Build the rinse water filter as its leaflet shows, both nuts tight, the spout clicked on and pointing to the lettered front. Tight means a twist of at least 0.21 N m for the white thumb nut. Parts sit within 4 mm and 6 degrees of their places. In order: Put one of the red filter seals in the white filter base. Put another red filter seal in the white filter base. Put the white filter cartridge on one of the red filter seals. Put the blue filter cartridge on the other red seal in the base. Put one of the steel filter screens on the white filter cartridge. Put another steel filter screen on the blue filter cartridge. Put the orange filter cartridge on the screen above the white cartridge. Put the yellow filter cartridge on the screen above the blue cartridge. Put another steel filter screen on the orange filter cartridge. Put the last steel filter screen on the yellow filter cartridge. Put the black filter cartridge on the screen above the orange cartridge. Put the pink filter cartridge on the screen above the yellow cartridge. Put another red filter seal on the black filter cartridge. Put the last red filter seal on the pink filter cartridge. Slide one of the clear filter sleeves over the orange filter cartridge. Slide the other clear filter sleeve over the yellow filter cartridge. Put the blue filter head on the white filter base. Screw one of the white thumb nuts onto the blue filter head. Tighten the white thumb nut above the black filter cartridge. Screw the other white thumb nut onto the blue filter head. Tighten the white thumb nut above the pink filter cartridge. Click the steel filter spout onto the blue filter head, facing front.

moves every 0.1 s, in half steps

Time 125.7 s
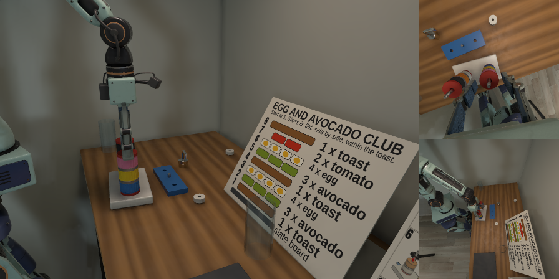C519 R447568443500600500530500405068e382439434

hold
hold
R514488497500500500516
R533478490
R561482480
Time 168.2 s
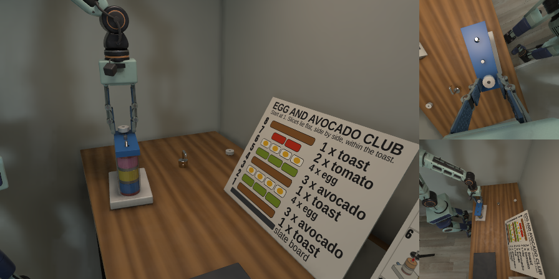C519 R439561469500600500408500460042e373441437

R500500500500390500500
R500500500500390500500
R500500500500388502500
R500500500500390502500
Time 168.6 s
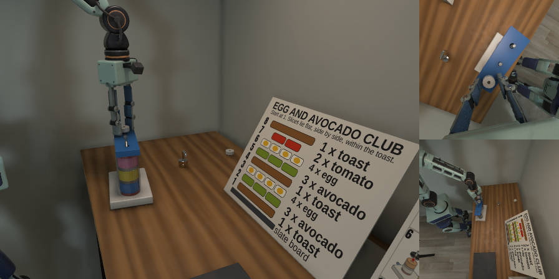C519 R439561469500600500469500405042e374441436

R500500500502390500500
R500500500502390500500
R500500500500388500500
R500500500500388500500
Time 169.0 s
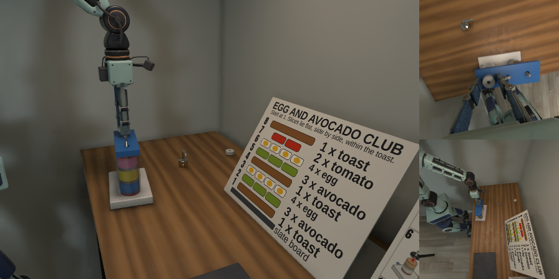C519 R439561469500600500550500414042e375441435

R500500500500388500500
R500500500500390500500
R500500500500390500500
R500500500500392500500
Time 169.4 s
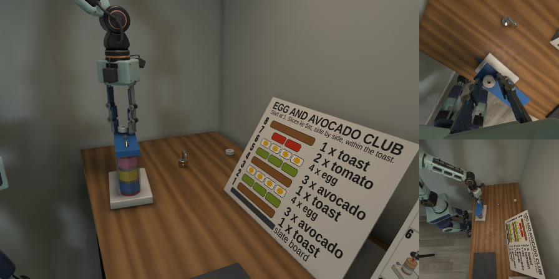C519 R439561469500600500598500481042e376441433

R500500500500390500500
R500500500500388502500
R500500500500388502500
R500500500502388500500
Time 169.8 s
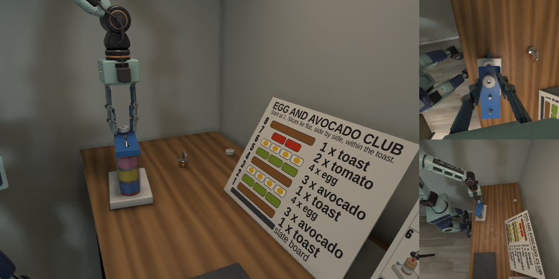C519 R439561469500600500580501560042e377441432

R500500500502388500500
R500500500500388500500
R500500500500390500500
R500500500500396500500
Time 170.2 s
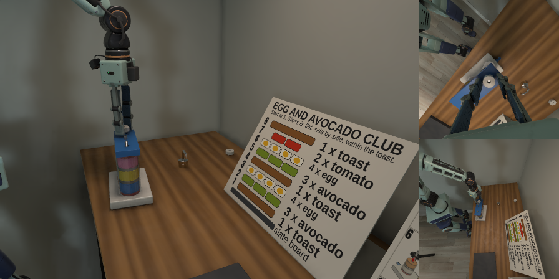C519 R439561469500600500506500600042e377441431

R500500500500438500500
hold
R500500500500498500500
hold
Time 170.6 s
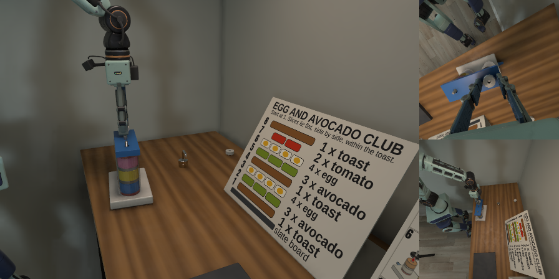C519 R439561469500600500478500598042e378441430

R500500500500500500476
hold
hold
hold
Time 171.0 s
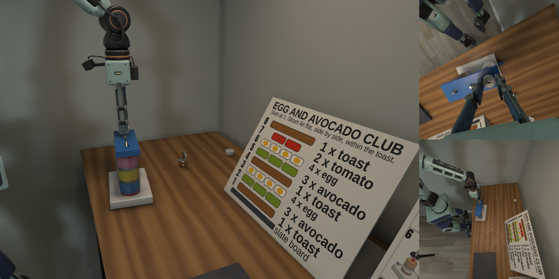C519 R439561469500600500478500598031e378441430

hold
hold
R500500498500504500500
R500500498500522500500
R500500498500546500500
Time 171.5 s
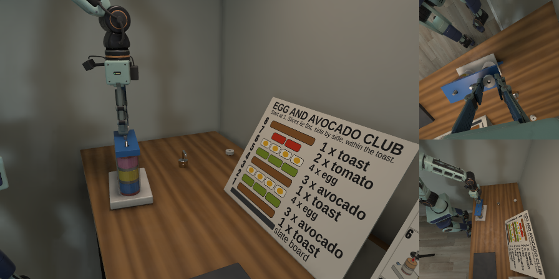C519 R439561469500600500486500599030e378441430

R500500498500572500500
R500500498500592500500
R500500500500602500500
R500500500500602500500
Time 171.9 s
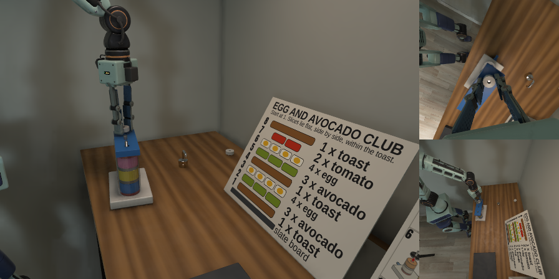C519 R439561469500600500548500588030e377441431

R500500500500604500500
R500500500498602500500
R500500500498602500500
R500500500500602500500
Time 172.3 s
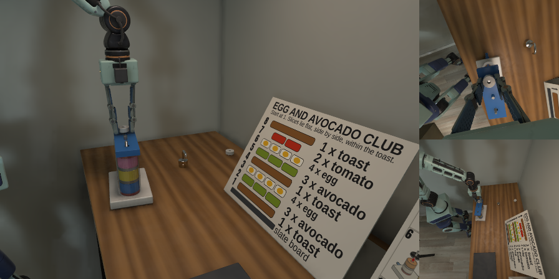C519 R439561469500600500593500537030e376441433

R502500500500604500500
R502500500498604500500
R502500500498602500500
R502500500500602500500
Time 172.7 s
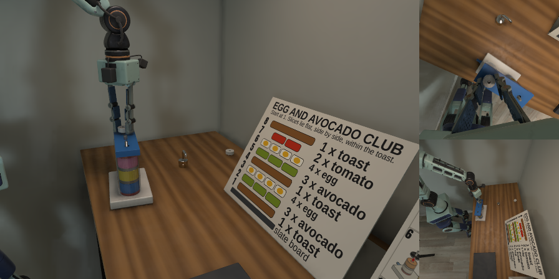C519 R439561469500600500587500451030e376441434

R502500500500600500500
R502500500500602500500
R502500500500602500500
R502500500498602498500
